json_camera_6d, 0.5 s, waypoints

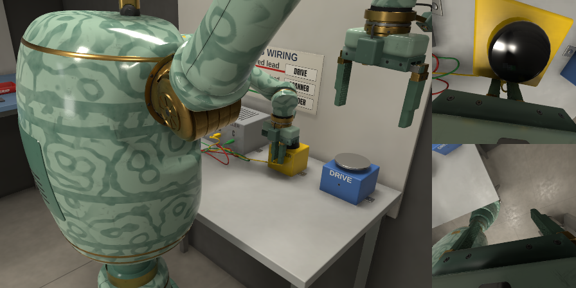R 254 -59 595, -1 91 42, 56 35 -75, 110. L 198 50 1170, -2 91 40, 69 31 -65, 14. Base. Camera 584, 1 -91 -42
{"right": {"position": [0.254, -0.059, 0.595], "rotation": [0.827, -0.228, 0.514, 0.562, 0.353, -0.748], "gripper": 0.110}, "left": {"position": [0.198, 0.050, 1.170], "rotation": [0.719, -0.265, 0.643, 0.695, 0.307, -0.650], "gripper": 0.014}, "base": [0.000, 0.000, 0.000]}

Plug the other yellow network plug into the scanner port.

{"right": {"position": [0.256, -0.059, 0.596], "rotation": [0.827, -0.226, 0.515, 0.562, 0.353, -0.748], "gripper": 0.110}, "left": {"position": [0.196, 0.050, 1.170], "rotation": [0.719, -0.282, 0.636, 0.695, 0.306, -0.650], "gripper": 0.000}, "base": [0.000, 0.000, 0.000]}
